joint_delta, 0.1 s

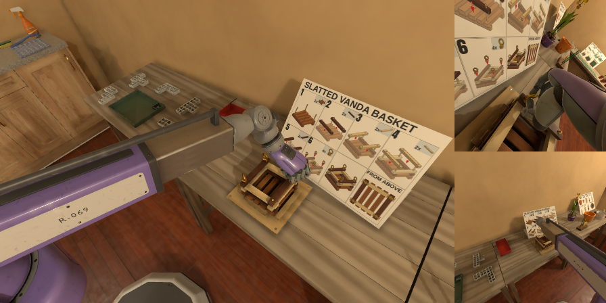R joints 22 80 170 -36 -69 79, 661 -346 878, 1 1 -100, -1 -100 -1, 0, tips 17 38 104, 19 59 104, 6 37 86, -8 31 79, -18 33 71. Torso joints 697. Base. Camera 228 -480 1485, 51 45 -73, 54 -83 -14

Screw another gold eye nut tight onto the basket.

R485508552497320723500t500502498i500499499m499500501r500500499l500500500 B500500500
